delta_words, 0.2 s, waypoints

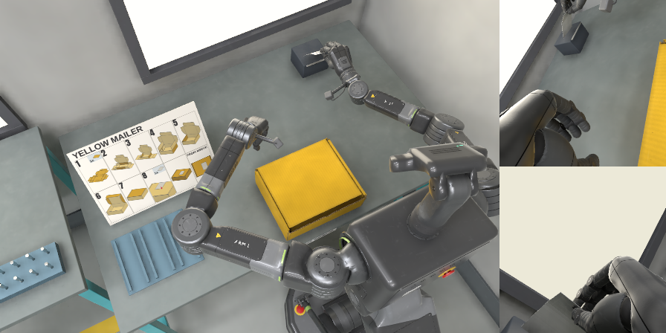R 229 1166 1091, -35 50 79, -21 -86 46, 0, tips 15 41 123, 20 52 125, 4 51 125, -12 50 121, -28 49 110. L -12 1165 710, 0 100 -1, -34 -1 -94, 30, tips 15 -25 124, 21 -69 125, 4 -69 125, -12 -70 122, -28 -72 109. Base. Camera 2112, -3 88 47, 100 4 0

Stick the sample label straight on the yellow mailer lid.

R left 41 up 17 near 81 ccw 1t501513495i500492497m501495498r500500500l500500500 L right 0 open 1t500500500i500500500m500500500r500500500l500500500 B500500500
